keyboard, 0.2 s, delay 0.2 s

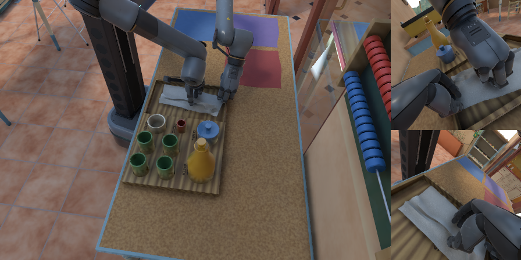R -9 806 736, -2 99 -14, 15 15 98, 31, tips 16 23 124, 26 70 125, 6 70 125, -13 40 67. L 106 798 745, -14 98 11, 15 -9 99, 10, tips 17 -32 124, 24 -58 125, 6 -59 124, -13 -40 67. Base. Camera 836, 0 81 59, 100 0 0

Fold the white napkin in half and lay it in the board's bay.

L> f3
